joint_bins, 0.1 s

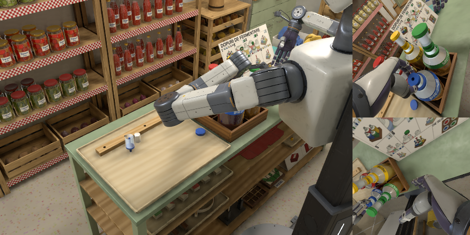R joints 72 41 -66 61 -73 98 -115, 575 -223 270, -57 75 -34, 37 -13 -92, 96, tips 15 -12 123, 21 106 124, 4 106 125, -13 107 122, -28 104 102. L joints 51 42 -64 131 35 -85 56, 450 85 212, 1 -2 -100, -94 34 -1, 30, tips 14 -22 124, 23 -69 125, 6 -65 125, -10 -43 56, -22 -42 51. Torso joints 764. Base. Camera -550 753 963, 74 -30 -61, -37 -93 0

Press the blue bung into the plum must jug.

128 128 128 127 128 128 128 255 128 128 128 128 128 128 128 128 128 128 128 128 128 128 128 127 128 128 128 127 129 128 41 128 128 128 128 128 128 128 128 128 128 128 128 128 128 128 128 128 128 128
